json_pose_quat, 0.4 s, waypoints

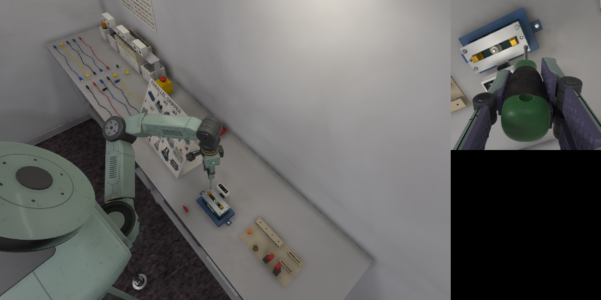R 600 -34 226, 0 0 -100, 50 87 0, 30. Base. Camera 232 -424 1094, 45 39 -81, 68 -73 3
{"arm": {"position": [0.600, -0.034, 0.226], "rotation": [0.002, -0.259, -0.966, -0.002], "gripper": 0.030}, "base": [0.000, 0.000, 0.000]}

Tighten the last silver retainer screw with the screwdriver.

{"arm": {"position": [0.601, -0.034, 0.232], "rotation": [0.002, -0.300, -0.954, -0.001], "gripper": 0.000}}
